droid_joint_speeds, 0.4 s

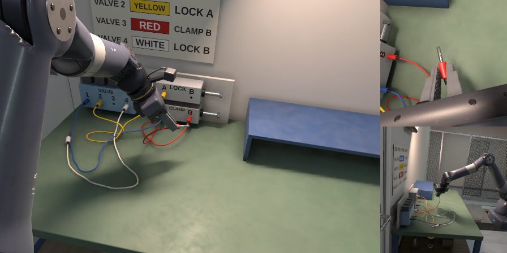R joints -5 47 68 -39 58 89, 655 -64 128, 25 -52 -82, -90 -44 0, 12. Torso joints 516. Base. Camera 33 -210 555, 82 13 -56, 19 -98 6

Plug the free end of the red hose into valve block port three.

[-0.21, -0.05, -0.02, 0.08, -0.24, -0.49, 1.00, 0.000, 0.000, 0.000, 0.000]
